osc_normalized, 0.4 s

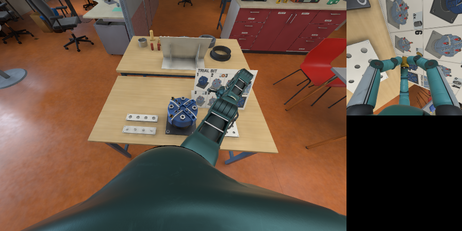R 587 -366 163, 46 -14 -88, 54 -75 40, 14, tips 0 -14 152, 14 8 152, -14 8 152. Camera 99 -7 774, 52 -5 -85, -9 -100 0

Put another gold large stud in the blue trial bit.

[0.068, 0.062, 0.052, -0.113, -0.056, 0.426, 1.00, 0.000, 0.000, 0.000, 0.000, 0.000, 0.000, 0.000, 0.000, 0.000]
